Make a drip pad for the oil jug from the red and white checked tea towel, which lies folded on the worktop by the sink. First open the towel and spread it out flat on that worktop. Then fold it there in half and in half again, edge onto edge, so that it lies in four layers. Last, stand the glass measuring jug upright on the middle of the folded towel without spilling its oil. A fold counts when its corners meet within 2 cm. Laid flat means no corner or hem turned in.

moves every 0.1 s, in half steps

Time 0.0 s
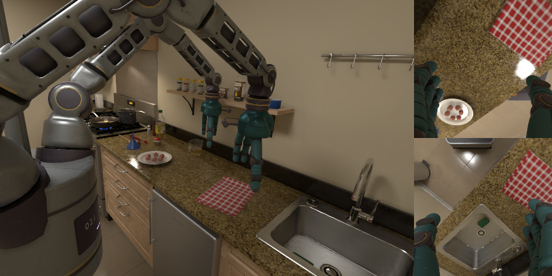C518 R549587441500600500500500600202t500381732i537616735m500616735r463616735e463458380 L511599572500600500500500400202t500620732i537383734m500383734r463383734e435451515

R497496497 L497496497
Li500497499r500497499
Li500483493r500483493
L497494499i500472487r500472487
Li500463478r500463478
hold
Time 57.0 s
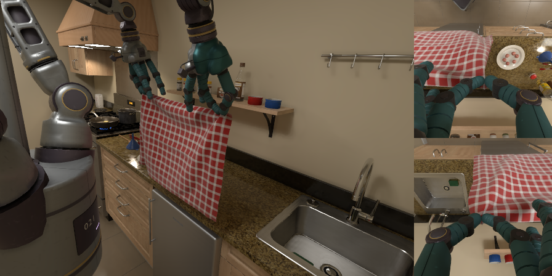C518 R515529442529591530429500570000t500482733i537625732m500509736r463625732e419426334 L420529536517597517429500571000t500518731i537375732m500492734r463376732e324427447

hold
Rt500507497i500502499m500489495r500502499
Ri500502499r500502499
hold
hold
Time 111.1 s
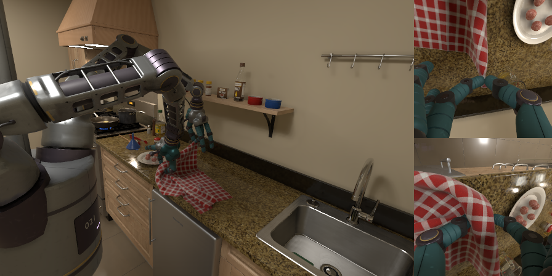C518 R445645556477587542438453562036t500466732i537664706m500531734r463664707e464502429 L488613599500597525430482569000t500518731i537375732m500492734r463376732e390478558

hold
hold
R506460483
R517426466
R532408454499500498500
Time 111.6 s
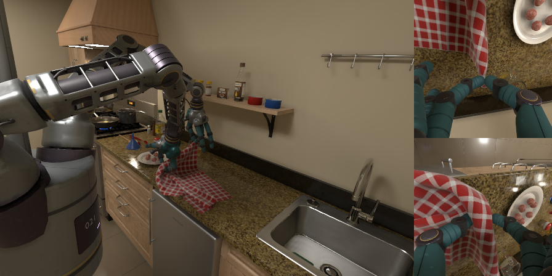C518 R447639553477587543438453562036t500466732i537664706m500531734r463664706e465497425 L488613599500597525430482569000t500518731i537375732m500492734r463376732e390478558

R539424445497500497500 L498492494
R556450443492500495500
R568474443489500493500
R574492441486500490500 Le499518509
R577498438486500490500
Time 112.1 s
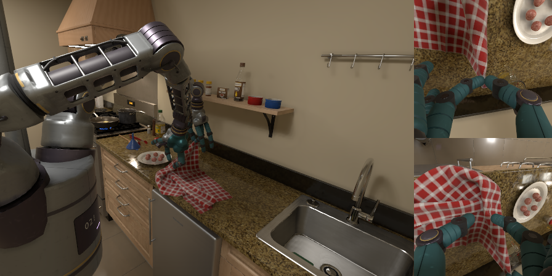C518 R462629539482591538436460565036t500466732i537664706m500531734r463665706e466485415 L488612599500597525430482569000t500518731i537375732m500492734r463376732e389478559

R577498438487500488500
R579498437487502488500 L495494498
R577498438487502488500
R578498439487502488500
R578498439487502488500
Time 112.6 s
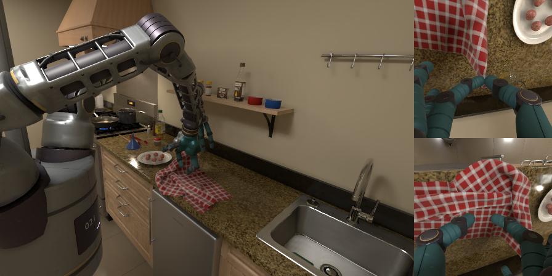C518 R482629523491595529433473569036t500466732i537664706m500531734r463665706e467481410 L488612599500597525430482569000t500518731i537375732m500492734r463376732e389479559

R578500439487502488500
R578500439486502486500
R580502445486502486500
R584506461487506488500
R592514477488510490500
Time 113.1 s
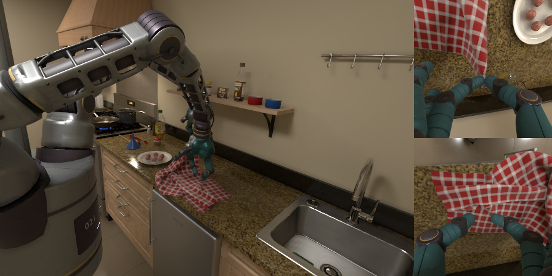C518 R503631510501598519433486573036t500466732i537664706m500531734r463665706e468481408 L488612599500597525430482569000t500518731i537375732m500492734r463376732e389479559

R591520498489514493500
R592526513489516493500
R591528522491516493500
R588528525491516493500
R586530524493516492500
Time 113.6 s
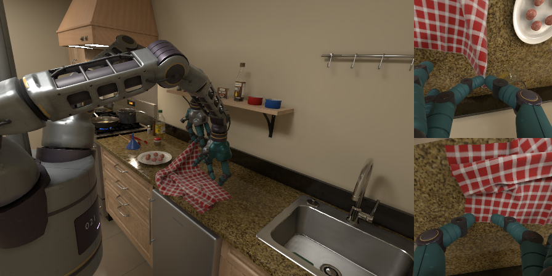C518 R527637512505599509442495581036t500466732i537664706m500531734r463665706e470499419 L488612599500597525430482569000t500518731i537375732m500492734r463376732e389479559

R579534522495516491500
R552542513497510491500
R522546507
R503532501
hold
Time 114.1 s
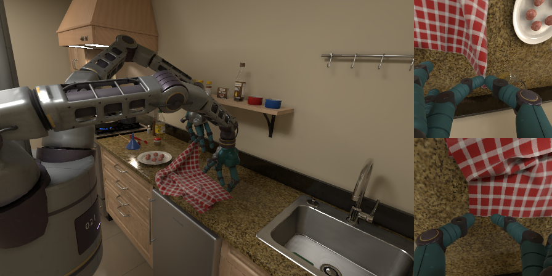C518 R538648515507600504448500585036t500466732i537664706m500531734r463665706e469518428 L488612599500597525430482569000t500518731i537375732m500492734r463376732e389479559

hold
hold
hold
hold
hold
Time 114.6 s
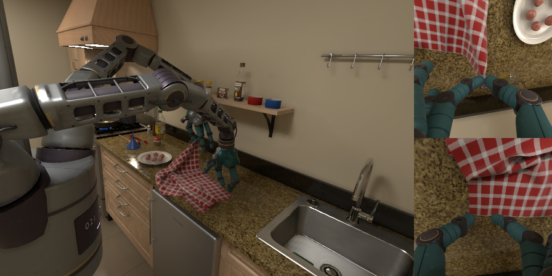C518 R538648515509599505448500585036t500466732i537664706m500531734r463665706e469516427 L488612599500597525430482569000t500518731i537375732m500492734r463376732e389479559

hold
hold
hold
hold
hold
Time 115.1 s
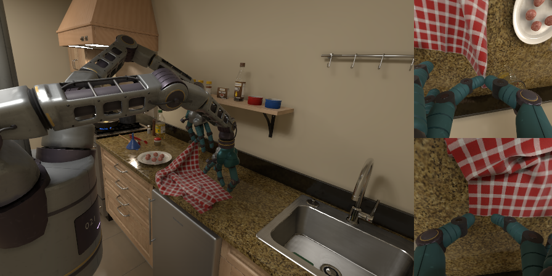C518 R538648515509599505448500585036t500466732i537664706m500531734r463665706e469516427 L488612599500597525430482569000t500518731i537375732m500492734r463376732e389479559

hold
hold
hold
hold
hold
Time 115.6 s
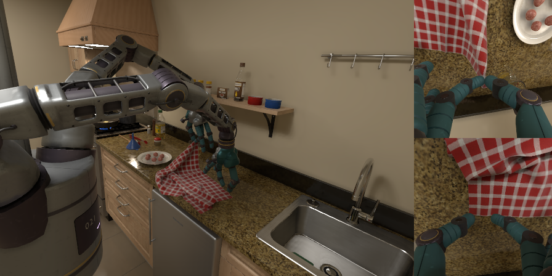C518 R538648515509599505448500585036t500466732i537664706m500531734r463665706e469516427 L488612599500597525430482569000t500518731i537375732m500492734r463376732e389479559

hold
hold
hold
R497518499
R497538499
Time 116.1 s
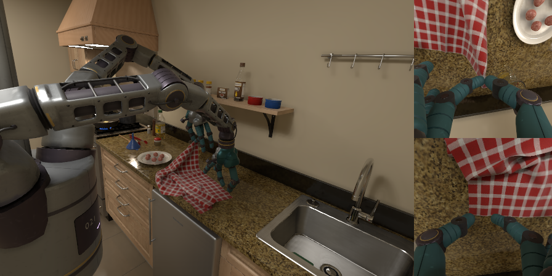C518 R539648515509599506448500585036t500466732i537664706m500531734r463665706e469517428 L488612599500597525430482569000t500518731i537375732m500492734r463376732e389479559

R497548499
R500534500502502499500
R499516498
hold
hold
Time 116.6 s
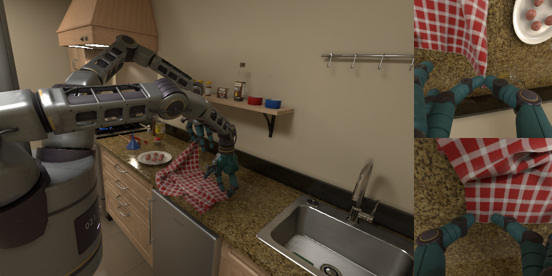C518 R539656515509599505449500586036t500467731i537664706m500531734r463665706e469523429 L488612599500597525430482569000t500518731i537375732m500492734r463376732e389479559

Rt500503500i500497503m500495499r500498502
Rt500499500i500500501m500501500r500499500
Rt500502499i500498502m500497499r500499501
Rt500499501i500501499m500502501r500501499
Rt500499501
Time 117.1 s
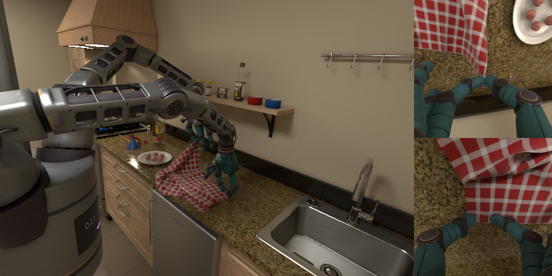C518 R539657515509599506449500586033t500468731i537662708m500529734r463664707e469523429 L488612599500597525430482569000t500518731i537375732m500492734r463376732e389479559

R497500497t500498501
Rt500498501r500502498
hold
L499496498
Rt500497501
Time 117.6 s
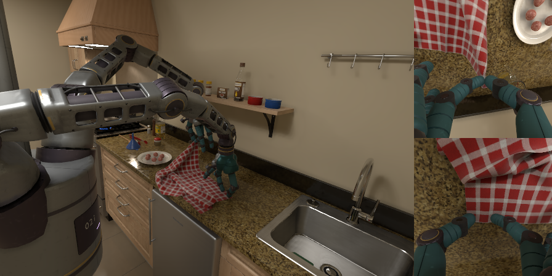C518 R539656515509599505449500586035t500468732i537664707m500530734r463662709e469523429 L488612599500597525430482569000t500518731i537375732m500492734r463376732e389479559

hold
hold
hold
Rt500499501m500499500r500502498
Rt500504500m500495500
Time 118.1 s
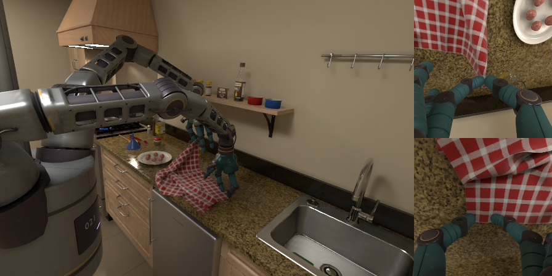C518 R539656515509599505449500586035t500467732i537664707m500530734r463662709e469523429 L488612599500597525430482569000t500518731i537375732m500492734r463376732e389479559

hold
Rt500504500m500495500r500503497
Rt500504500m500495500
Rt500504500m500495500
Rt500504500m500495500
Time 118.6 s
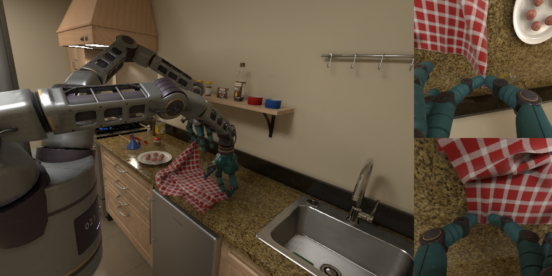C518 R539657515509599505449500586022t500472731i537664707m500523735r463660711e469523429 L488612599500597525430482569000t500518731i537375732m500492734r463376732e389479559

Rt500504500m500495500
Rt500504500m500495500
Rm500495500
Rt500504501m500495500
Rm500495500
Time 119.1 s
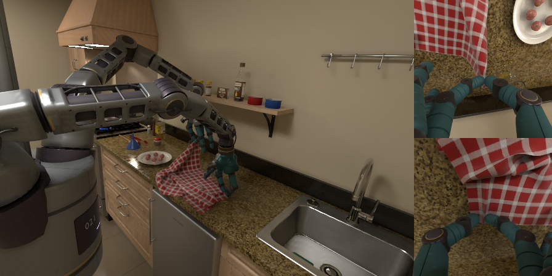C518 R539657515509599505449500586011t500477731i537664707m500516735r463660711e469523429 L488612599500597525430482569000t500518731i537375732m500492734r463376732e389479559

Rt500504501m500495500
R496502500t500505500m500495500
Rt500505500m500495500
Rt500505500m500495500
R495502498t500505500m500494500
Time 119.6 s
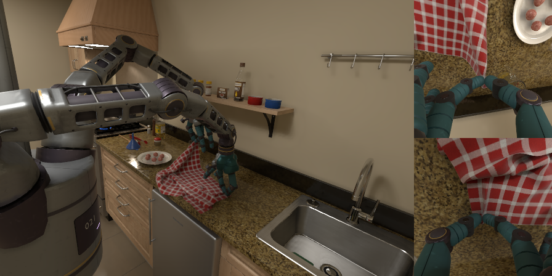C518 R539656515509599505449500586000t500482732i537664707m500510735r463660711e469523429 L488612599500597525430482569000t500518731i537375732m500492734r463376732e389479559

Rt500503499i500499501m500494498
R495502498t500508497i500492507m500487495r500499500
Rt500513495i500490508m500481491r500494505
R495500498i500490508r500490507
Ri500490508r500492506
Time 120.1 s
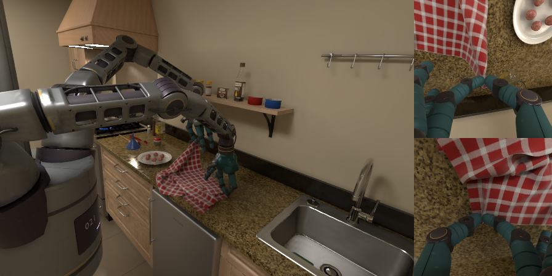C518 R539656515509599505449500586000t500483732i537655714m500509736r463650718e469523429 L488612599500597525430482569000t500518731i537375732m500492734r463376732e389479559

Ri500490507r500494504
Ri500489507r500498501
Ri500489507
Ri500489506r500503498
Ri500489506
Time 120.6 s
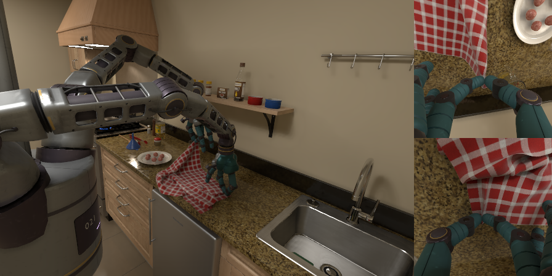C518 R539656515509599506449500586000t500483732i537639725m500509736r463637727e469523429 L488612599500597525430482569000t500518731i537375732m500492734r463376732e389479559

Ri500489506
Ri500490505r500504497
Ri500492504
hold
hold
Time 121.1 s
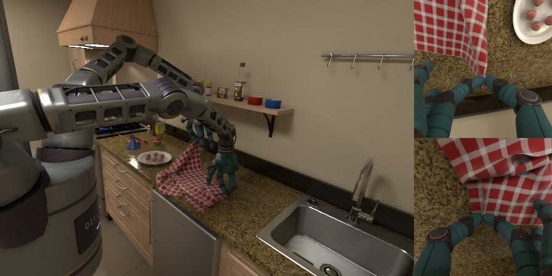C518 R539656515509599506449500586000t500483732i537625732m500509736r463636728e469523429 L488612599500597525430482569000t500518731i537375732m500492734r463376732e389479559

hold
hold
hold
hold
hold
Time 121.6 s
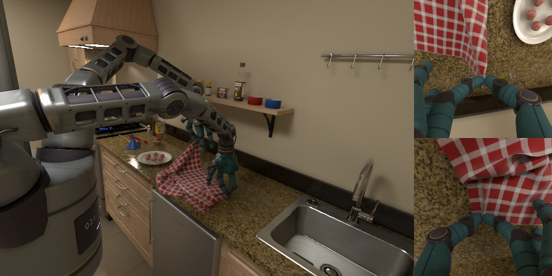C518 R539656515509599506449500586000t500483732i537625732m500509736r463635728e469523429 L488612599500597525430482569000t500518731i537375732m500492734r463376732e389479559

hold
hold
hold
hold
hold
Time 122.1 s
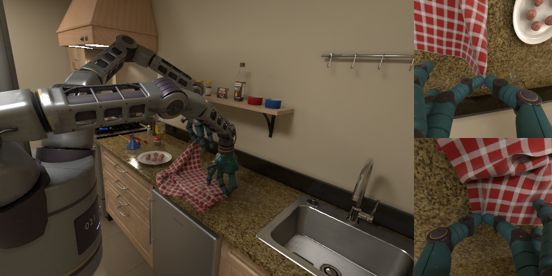C518 R539656515509599506449500586000t500483732i537625732m500509736r463635728e469523429 L488612599500597525430482569000t500518731i537375732m500492734r463376732e389479559

hold
hold
hold
hold
hold
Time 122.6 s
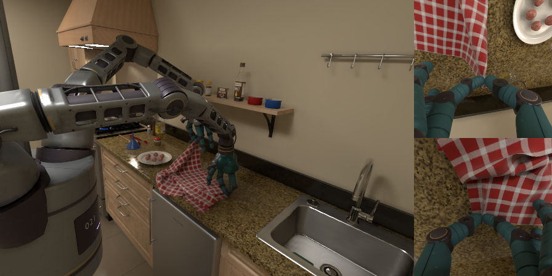C518 R539656515509599506449500586000t500483732i537625732m500509736r463635729e469523429 L488612599500597525430482569000t500518731i537375732m500492734r463376732e389479559

hold
hold
hold
hold
hold
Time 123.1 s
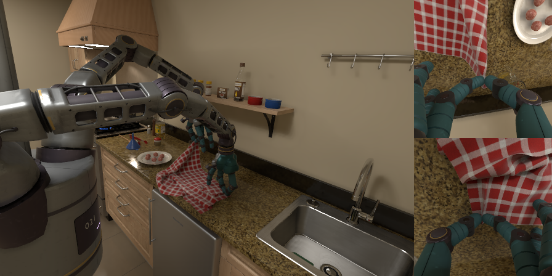C518 R539656515509599506449500586000t500483732i537625732m500509736r463635729e469523429 L488612599500597525430482569000t500518731i537375732m500492734r463376732e389479559

hold
hold
hold
hold
hold
